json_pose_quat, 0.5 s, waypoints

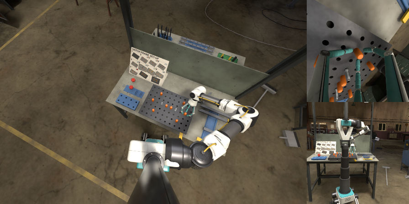R 388 -278 890, -39 17 -91, -83 36 42, 39, tips 0 -26 199, 23 13 200, -23 13 199. Base. Camera 31 -4 2042, 36 4 -93, 11 -99 -1
{"arm": {"position": [0.388, -0.278, 0.890], "rotation": [0.120, 0.537, -0.815, -0.181], "gripper": 0.039, "thumb": [0.000, -0.026, 0.199], "index": [0.023, 0.013, 0.200], "middle": [-0.023, 0.013, 0.199]}, "base": [0.000, 0.000, 0.000]}

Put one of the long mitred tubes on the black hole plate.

{"arm": {"position": [0.392, -0.310, 0.942], "rotation": [0.106, 0.543, -0.818, -0.158], "gripper": 0.043, "thumb": [0.000, -0.029, 0.199], "index": [0.026, 0.014, 0.200], "middle": [-0.025, 0.014, 0.199]}}
